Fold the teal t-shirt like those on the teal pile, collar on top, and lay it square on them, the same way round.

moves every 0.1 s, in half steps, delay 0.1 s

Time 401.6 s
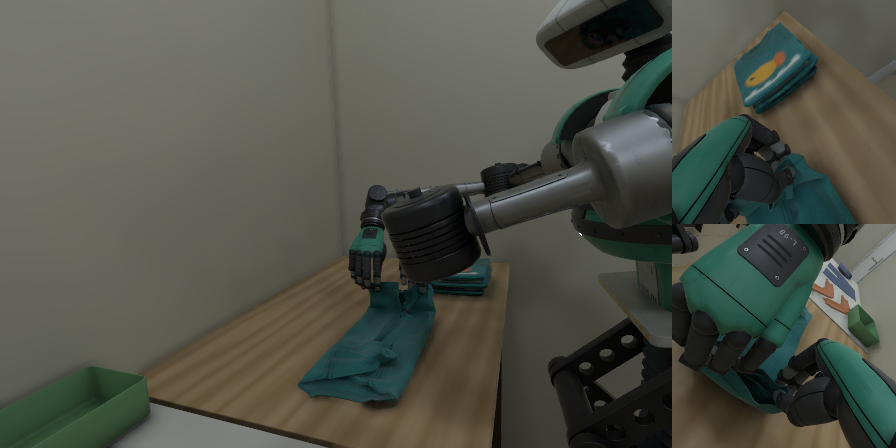C508 R521567480498600495471494404000t516544622i522557626m504555625r487550622l472552609e608516516 L546567469497600495462494408000t516456622i522441626m504445625r487448622l472446609e529518367

R485468462504500499500 L484466465503500498500t501486494m501504498r500501500l500501500
R483468463 L486466463e486484461
R483470463503500498500 L485468462503502498500e486484461
R486468463e475484493 L483468463503502498500
R487470465504500499500 L484470465503500498500
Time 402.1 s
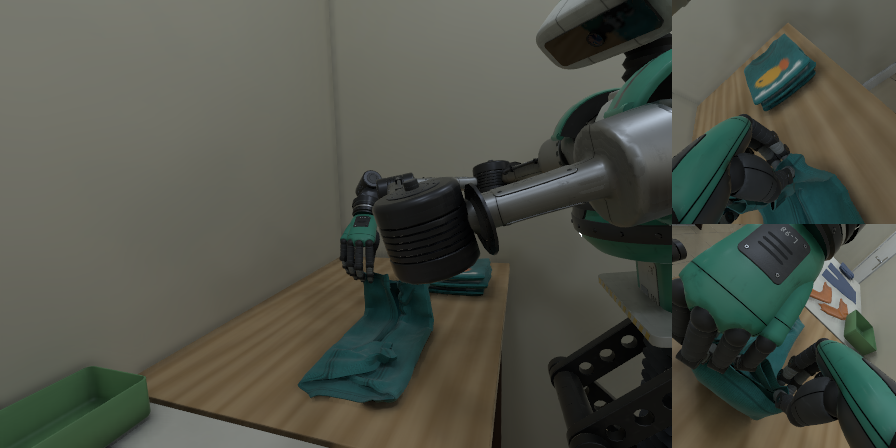C508 R517559470500600498472498404000t516544622i522557626m504555625r487550622l472552609e601514514 L541558459498600498462498408000t516455622i521441626m504445625r487449622l472447609e525515356

R487470465506500501500 L485472466503500498500
R487474465504500499500 L487474465503502498500
R486474468503500498500 L487474465503502498500
R488474469504500499500 L486476468503500498500
R489476471504500499500 L488478469503500498500
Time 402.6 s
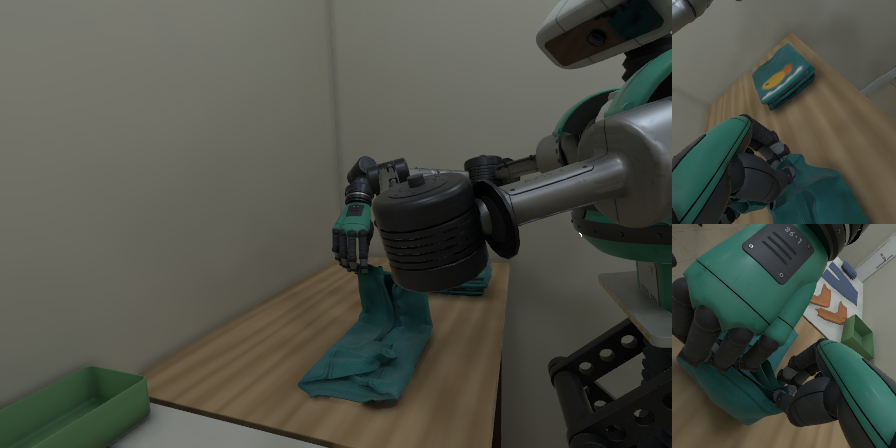C508 R513551461501600502472502404000t516544622i522557625m504554625r487550622l472552609e595511511 L538551450500600502461502408000t516455622i521441626m504445625r487449622l472447609e524514345

R490478473504500499500 L490478473
R490480475 L491480474502502499500
R491480477503500500500 L491480477503502498500
R492482479503500498500 L492484479503500498500
R492484479 L493486480502500499500
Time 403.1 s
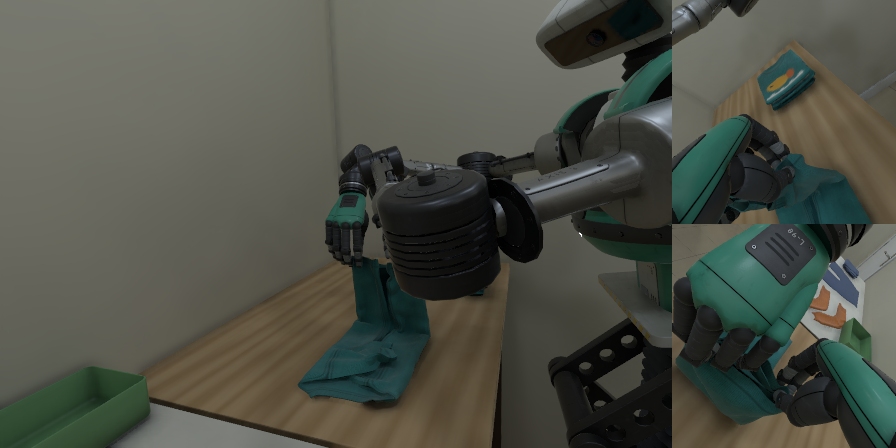C508 R510546455502600505472506404000t516544622i522557625m504554625r487550622l472552609e589508508 L535546444502600505460505408000t516455622i521441626m504445625r487449622l472447609e525513338

R491486481503500500500 L491486481502500499500
R495490486 L494486485
R499494491 L497492490
hold
hold
